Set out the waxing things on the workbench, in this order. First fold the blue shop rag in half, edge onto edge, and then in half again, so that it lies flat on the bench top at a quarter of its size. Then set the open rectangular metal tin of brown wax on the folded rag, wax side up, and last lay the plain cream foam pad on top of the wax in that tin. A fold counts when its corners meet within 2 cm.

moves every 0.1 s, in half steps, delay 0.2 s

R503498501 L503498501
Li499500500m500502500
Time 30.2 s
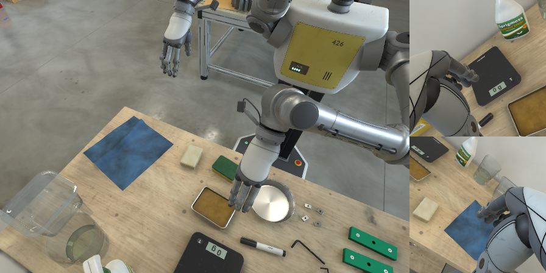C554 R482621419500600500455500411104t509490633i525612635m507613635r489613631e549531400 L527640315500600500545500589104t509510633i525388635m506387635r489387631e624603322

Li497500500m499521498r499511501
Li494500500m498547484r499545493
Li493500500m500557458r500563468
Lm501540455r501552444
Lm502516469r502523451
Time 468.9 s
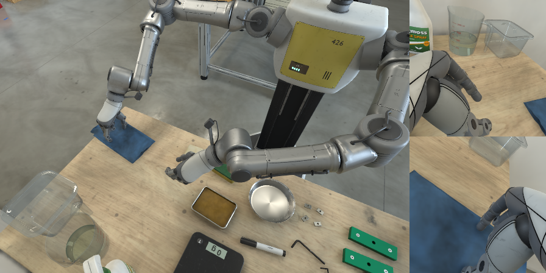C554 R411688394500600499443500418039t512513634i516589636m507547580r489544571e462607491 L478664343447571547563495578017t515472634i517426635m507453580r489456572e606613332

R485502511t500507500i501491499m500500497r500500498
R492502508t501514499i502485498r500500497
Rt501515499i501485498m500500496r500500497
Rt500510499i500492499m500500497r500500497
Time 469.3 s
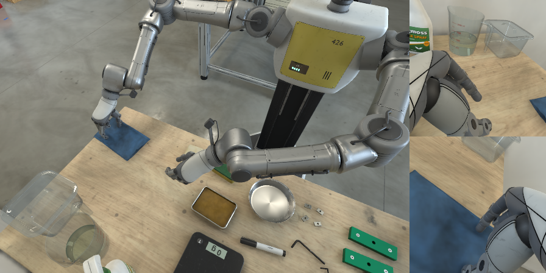C554 R407688396500600500443500418029t513518634i517580635m507547578r489544570e462607491 L478664343447571547563495578017t515472634i517426635m507453580r489456572e606613332

Rt500505500m500500497r500500497
Rt499501500m500500497r500500497
Rm500500497r500500497
Ri500500501r500501498
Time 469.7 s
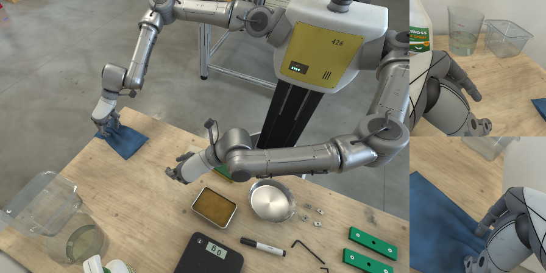C554 R407688397500600500443500418017t515527633i517573634m507547574r489544566e462607491 L478664343447571547563495578017t515472634i517426635m507453580r489456572e606613331

Ri500501501m500500501r500501500
Rt500500501m500500502r500500502
Ri499501500m500500503r500500503
Rm500500503r500499503
Rm500500503
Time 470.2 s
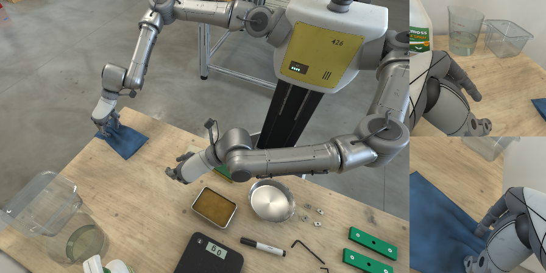C554 R407688397500600500443500418017t515527634i517573635m507547574r489544566e462607491 L478664343447571547563495578017t515472634i517426635m507453580r489456572e606613331

Rr500500502
Rm500500502
R508504499t500497500i500502501
R513504494t498489500i499511501m500500502r500500502
R520504491t497480500i500520501m500500502r500499502
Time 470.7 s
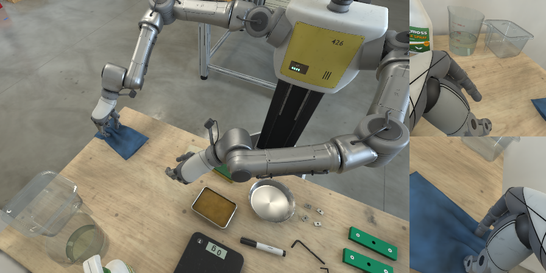C554 R407688397500600500443500418018t515527634i516575635m507547578r489544569e462607491 L478664343447571547563495578017t515472634i517426635m507453580r489456572e606613331

R526504489t497480500i500520500m500500502r500499502
R530504489t498483499i501517499
R534502488t498488499i501512499
R533502486t499490499i501510499
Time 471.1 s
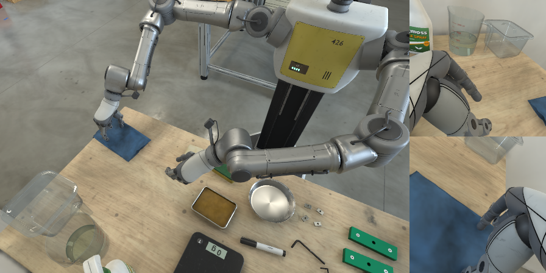C554 R410688395499600500443500418044t512509634i516592636m507547580r489543571e462608491 L478664343447571547563495578017t515472634i517426635m507453580r489456572e606613331

R535502485i501508499
R535502485i500505499
R533500486t500507501i500493501r500500499
R533500486t501519501i500481501m500500497r500500497
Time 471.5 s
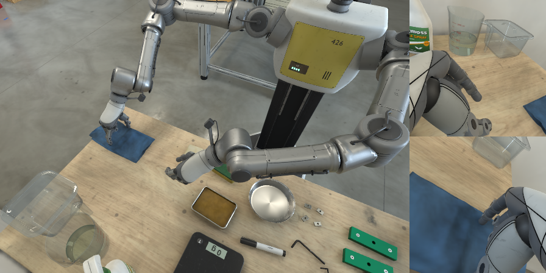C554 R418689391500600500443500418061t510499633i516604635m507547580r489543571e462609491 L478664343447571547563495578017t515472634i517426635m507453580r489456572e606613331

R533502486t502528499i502472500
R534504488t501524498i502475499m500500496r500500497
R534504488t501517497i501483497m500500497r500500497
R530504489t500509499i500490498m500500497r500500497
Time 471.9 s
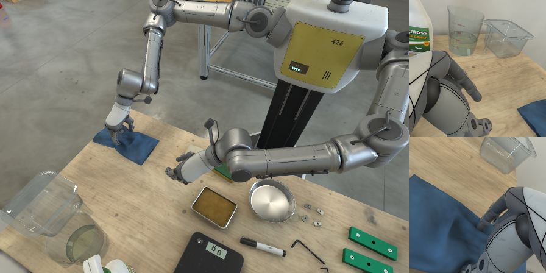C554 R423688388499600499443499418028t514520634i517582636m507547577r489543568e462610491 L478663343447571547563495578017t515472634i517426635m507453580r489456572e606613331

R528502488t500503500i500497500m500500497r500500497
R522500491t499499501i500501501m500500497r500501497
R517502495m500500497
R512502497m500501499r500502499
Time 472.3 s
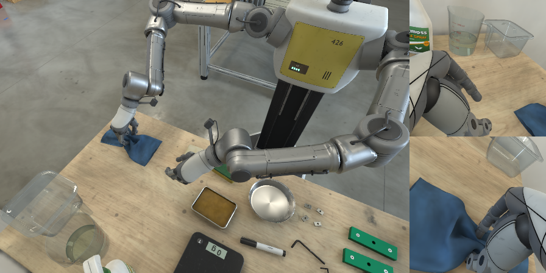C554 R428689386499600500443499418011t516532633i517570634m507547573r489543565e462611490 L478664343447571547563495578017t515472634i517426635m507453580r489456572e606613332

Ri499502501m500500501r500501501
Rt499498501i499502501m500500503r500500503
Ri499503501m500500504r500499504
Rm500500502
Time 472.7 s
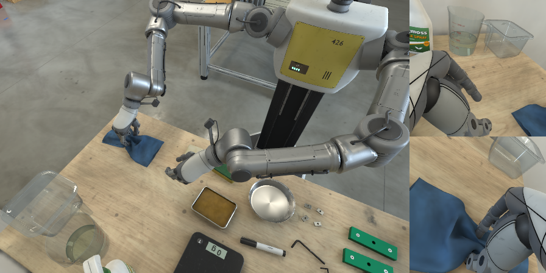C554 R429688385499600500443499418012t515530633i517571634m507547572r489545564e462612490 L478663343447571547563495578017t515472634i517426635m507453580r489456572e606613331

R503500501t499494501i500506502m500500502r500500502
R503496501501500497500t496481502i499519503m500500502r500500503
R503494501t495470501i499528502m500501504r500499504
Rt495471499i500528500m500500502
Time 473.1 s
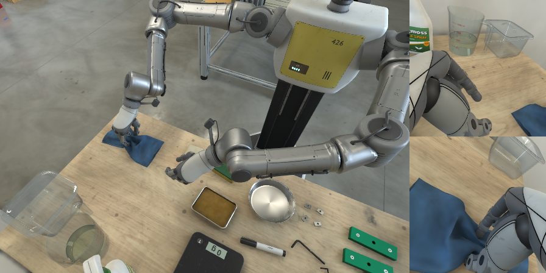C554 R430688385500600500443500418023t514523635i516577636m507547576r489544568e462611490 L478664343447571547563495578017t515472634i517426635m507453580r489456572e606613332

R503490501i501524496m500500503
R503474501i502517496
R503456501i501507498
R504446500i500498501
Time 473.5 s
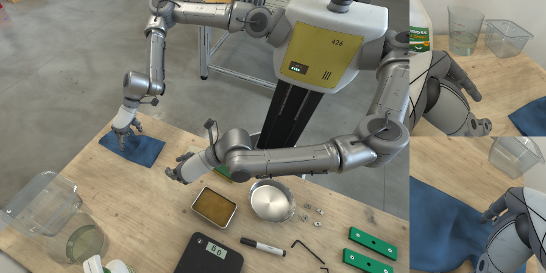C554 R429687385501600500443501418067t509495634i516609635m507547579r489543571e462611490 L477664343447571547563495578017t515472634i517426635m507453580r489456572e606613332

R504444500i499495502m500500501
R503448501i499496501
R501456502
R503468501
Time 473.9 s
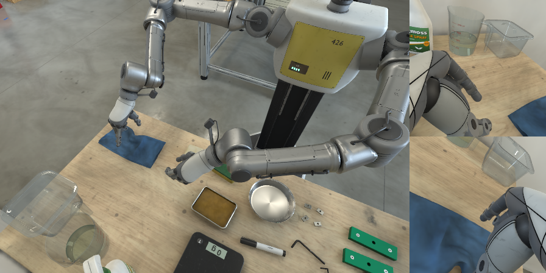C554 R430677385501600500443500418068t509494634i516610635m507547580r489543571e462605491 L478664343447571547563495578017t515472634i517426635m507453580r489456572e606613331

R503480501
hold
hold
hold
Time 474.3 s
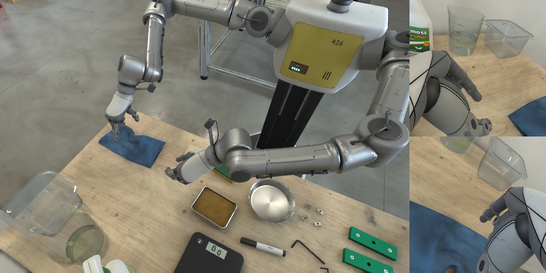C554 R429671385501600500443501418068t509494634i516609635m507547580r489543571e463601492 L478664343447571547563495578017t515472634i517426635m507453580r489456572e606613331

hold
R504498500501506502500t500498500i500502500
R504500498501514502500t499496499i500504499
R504504498500522500500
R502508499500528500500
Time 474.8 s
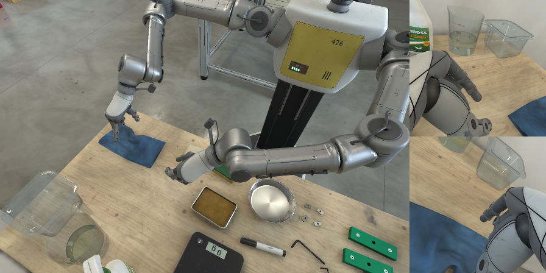C554 R430671385500600500439501420071t509492634i516611635m507547580r489543571e463602491 L478664343447571547563495578017t515472634i517426635m507453580r489456572e606613331

R503508497500532500500
R502508495498532501500
R502508495499534503500
R503508497501534502500
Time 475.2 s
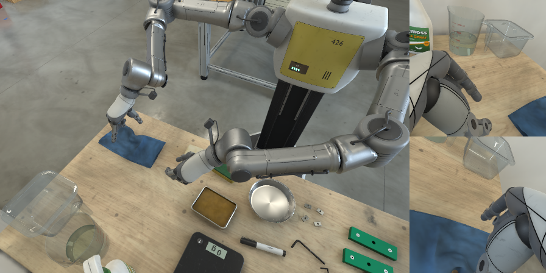C554 R429673384501600500425501433074t509490633i516612634m507547580r489543571e462605489 L478664343447571547563495578017t515472634i517426635m507453580r489456572e606613331

R505508496501534502500
R505508496500534500500
R505508496500534500500
R503508497501534502500
